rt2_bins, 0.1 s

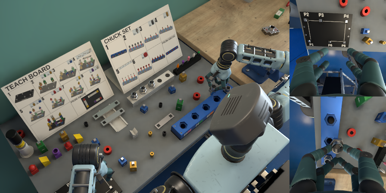R 350 -353 131, 1 0 -100, 99 13 1, 19, tips 18 -19 130, 19 17 131, -19 5 131, -19 -5 131. L 305 329 191, 0 0 -100, 4 -100 0, 44, tips 19 30 131, 19 -30 131, -19 -30 131, -19 30 131. Base. Camera -24 393 1119, 44 -37 -82, -64 -77 0

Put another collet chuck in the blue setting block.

0 124 127 124 128 128 128 245 128 128 128 128 128 128 128 128 128 128 128 128 128 128 128 128 128 128 154 128 128 128 128 128 128 128 128 128 128 128 128 128 128 128
